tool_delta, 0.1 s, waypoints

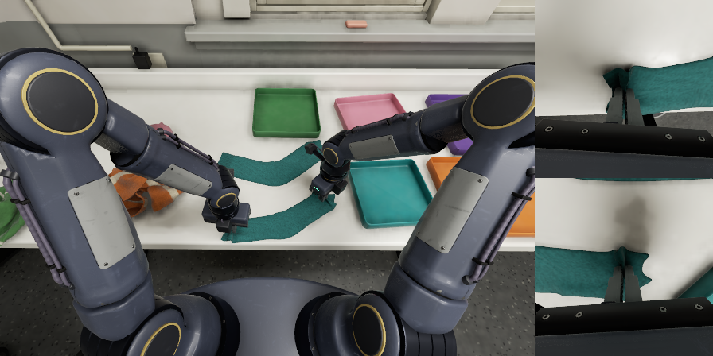R 169 667 380, -1 100 0, 73 0 68, 3. L -101 667 277, 0 100 0, 99 0 -13, 3. Base. Head 0 56. Camera 682, 0 83 56, 100 0 0

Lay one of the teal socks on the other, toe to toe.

R503496490500500500498 L501505490500499500499 B500499500 E496498
